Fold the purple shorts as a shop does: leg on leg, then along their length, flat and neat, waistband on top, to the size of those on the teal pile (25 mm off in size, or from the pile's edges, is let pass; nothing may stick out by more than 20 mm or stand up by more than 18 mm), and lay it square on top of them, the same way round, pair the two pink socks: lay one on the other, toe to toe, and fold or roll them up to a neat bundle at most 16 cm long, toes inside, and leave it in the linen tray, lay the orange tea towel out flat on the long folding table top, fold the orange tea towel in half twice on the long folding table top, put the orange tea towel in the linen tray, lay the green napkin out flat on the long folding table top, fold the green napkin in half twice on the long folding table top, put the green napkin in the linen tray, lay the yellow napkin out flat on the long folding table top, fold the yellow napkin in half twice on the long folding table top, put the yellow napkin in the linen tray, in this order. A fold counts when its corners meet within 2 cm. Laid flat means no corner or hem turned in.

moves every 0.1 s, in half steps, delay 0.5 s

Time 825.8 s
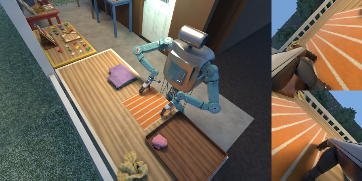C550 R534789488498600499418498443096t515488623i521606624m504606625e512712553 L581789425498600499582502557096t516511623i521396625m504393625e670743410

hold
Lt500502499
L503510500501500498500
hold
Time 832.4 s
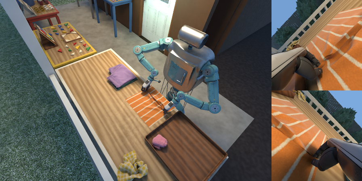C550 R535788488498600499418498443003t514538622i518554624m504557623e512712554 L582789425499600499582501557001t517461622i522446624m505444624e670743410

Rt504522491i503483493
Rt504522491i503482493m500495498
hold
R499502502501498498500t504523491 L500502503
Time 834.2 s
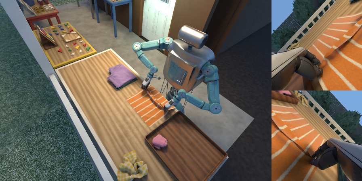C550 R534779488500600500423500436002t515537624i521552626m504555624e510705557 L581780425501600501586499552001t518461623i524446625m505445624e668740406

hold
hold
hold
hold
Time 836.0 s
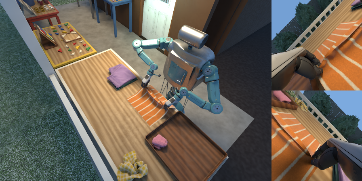C550 R531767486496600496427494432002t515537624i521552626m505555624e509697561 L579767423495600498587506549001t518461623i524446625m505445624e667737403

R472446481491496508500e502470514 L471444478493504512500
R468446479490496510500 L471444476493504512500
R465448476490496510500 L469446474493502512500
R460450473490496510500 L466452475493502512500
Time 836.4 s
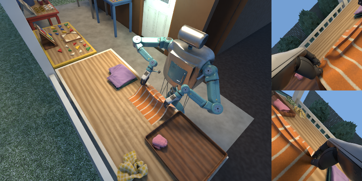C550 R527755483491599490431487429002t515537624i521552626m505555624e509690564 L574754420487599494588514546001t519461623i524446625m505445625e663733400

R460454470488498509500i498480491 L463456472493502512500
R460456470490498507500 L463458469494502511500
R458460469492498507500e501480498 L460460467496502512500
R454464468492500507500 L458462466496502509500
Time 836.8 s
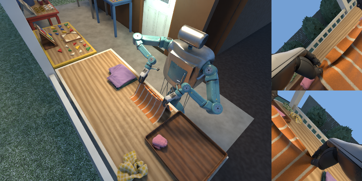C550 R521743479484597483434477428002t515537624i521552626m505555624e509685567 L568743415479597490587524543001t519461623i524446625m505445625e659729398

R454468465491500508500 L457466465496500509500i496516493
R455470466492500507500 L455470466496500509500
R465478473494500505500 L462478471497500508500
R474486481495500504500 L473486480498500506500m500508497
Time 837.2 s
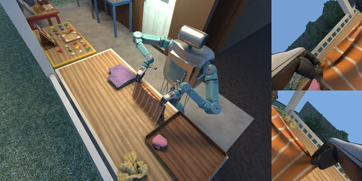C550 R512734472480595477437469429002t516537624i522552626m505555624e510682568 L560734409471595486585532541001t519461623i524446625m505445625e655727396

R486494489t503526489 L487494490
Lm500508496
L500500500t500477490
Li496516493
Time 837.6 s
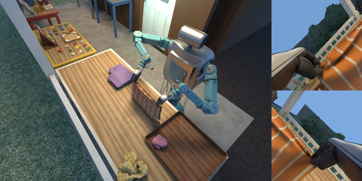C550 R503728465475593472438463431002t516537624i522552626m505555624e510680566 L550728402466593484584538540001t519461623i524446625m505445625e649726396

hold
hold
hold
hold
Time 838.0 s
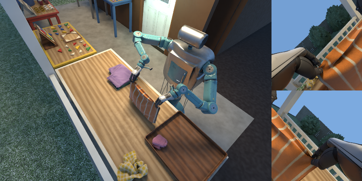C550 R501727464474592471439461431002t516537624i522552626m505555624e510681565 L549727400464592484583539539001t519462623i524446625m504446625e648726396

hold
hold
hold
hold
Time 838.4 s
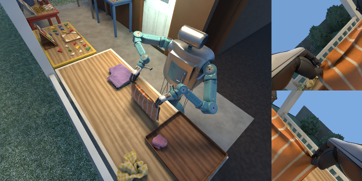C550 R501727464474592471439461431002t516537624i522552626m505555624e510681565 L549727400464592484583539539001t519462623i525447625m504446625e648726396

hold
hold
hold
hold
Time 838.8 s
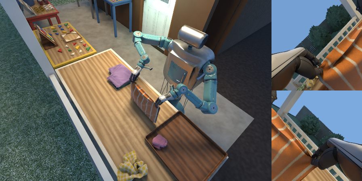C550 R501727464474592471439461431002t516537624i522552626m505555624e510681565 L549727400464592484583539539001t519462623i525447625m504446625e648726396

hold
hold
hold
hold
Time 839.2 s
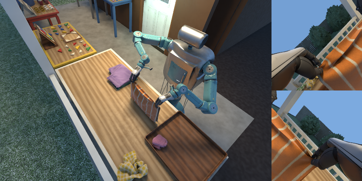C550 R501727464474592471439461431002t515537624i522552626m505555624e510681565 L549727400464592484583539539001t519462623i525447625m504446625e648726396

hold
hold
hold
hold
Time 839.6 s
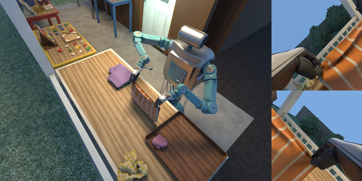C550 R501727464474592471439461431002t515537624i522552626m505555624e510681565 L549727400464592484583539539001t519462623i525447625m504446625e648726396

hold
hold
R499500502 L497500500
R492498504500504500500 L484498498500504500500
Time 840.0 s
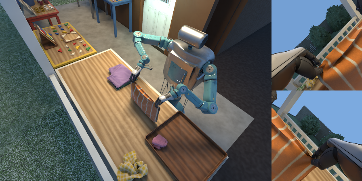C550 R501727464474592471439461431002t515537624i522552626m505555624e510681565 L549727400464592484583539539001t519462623i525447625m504446625e648726396

R487494508499508502500 L469494494499508502500
R480490510499512502500e502490501 L453490489499510502500
R476488512499514502500 L441488488498512503500
R473488512498514503500 L436488489498516503500
R473490512499514504500 L436492489499516504500
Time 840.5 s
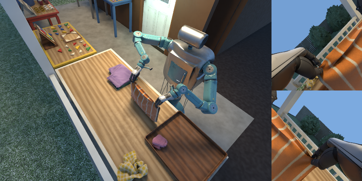C550 R500727464474592471438461432002t515537624i522552626m505555624e510681566 L547727400464592484583539539001t519462623i525447625m504446625e647725396

R474492511499516504500 L436492489499516504500
R476492509498516503500 L436494492499516504500
R474496511498516503500 L436496495498514503500
R472498511499516502500 L436498495498514503500
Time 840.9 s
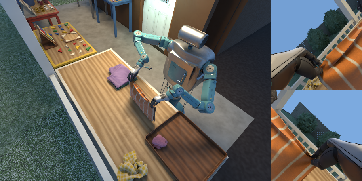C550 R495725467470591472433459438002t515537624i522551626m505555624e510679566 L536725398461591486586541531001t519462623i525447625m504446625e639723397

R473500510499512502500 L435498496500512503500
R474502508498510503500 L434500495500510503500
R473502510498510503500 L434502495499510504500
R473504510499510502500 L434502495499510504500
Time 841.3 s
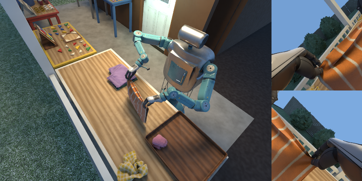C550 R490723469465590475427457447002t515537624i522551626m505555624e510680566 L522723397458590490588543521001t519462623i525447625m504446625e629721399

R474504508499508504500e500498500 L436504495499508504500
R474506508499508504500 L435504496499508504500
R474506508498508503500 L435506496499508504500
R474508508499510502500 L437506497499508504500
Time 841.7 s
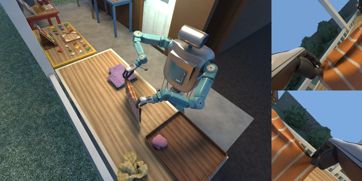C550 R484724471461589477424455454001t515537624i522551626m505555624e510681566 L508723396456590494589544513001t519462623i525447625m504446625e618717403

R478506506499508502500 L448506499498506503500
R485504504499504502500 L462504501499504502500
L480502500
L493500500
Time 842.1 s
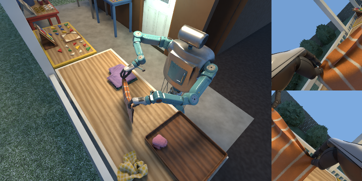C550 R478725473458588478422453459001t515537624i522551626m505555624e510681566 L495724395454589497588547507001t519462623i525447625m504446625e607711410

L500500497499500502500
hold
L500500500
hold
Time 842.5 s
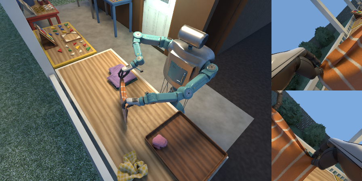C550 R475726474456588479421452462001t515537624i522551626m505555624e509682565 L486725395453588498588547504001t519462623i525447625m504446624e598704417

hold
hold
R498510499 L500510500
R501518498 L501520498501500498500
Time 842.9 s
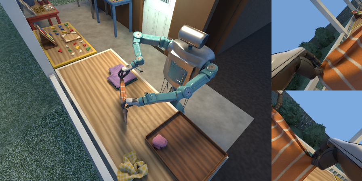C550 R475726474456588479421452462001t515537624i522551626m505555624e509682565 L486725395452588498588548504001t519462623i525447625m504446624e598704417

R517524500500498500500 L516528499
R535522504500496500500 L532528501
R551522506500494500500e500506503 L549526505
R557522508500494500500 L557524508e567552455
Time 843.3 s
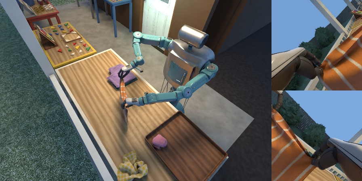C550 R475726474456588479421452462001t515537624i522551626m505555624e509682565 L486726395452588498588548504001t519462623i525447625m504446624e598704417

R554524508500494500500 L556526509
R550528507501496498500 L551528509
R547526508501496498500 L548524509
R547526511500496500500e499510494 L550524507
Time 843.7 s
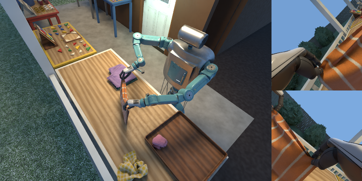C550 R481731474457588478422452460001t515537624i522551626m505555624e509685566 L492731395453588498588548504001t519462623i525447625m504446624e604712412

R547526508500496500500 L548526506
R545528504500496500500 L545528507
R544530505 L544528508
R542532507501502498500 L544528508
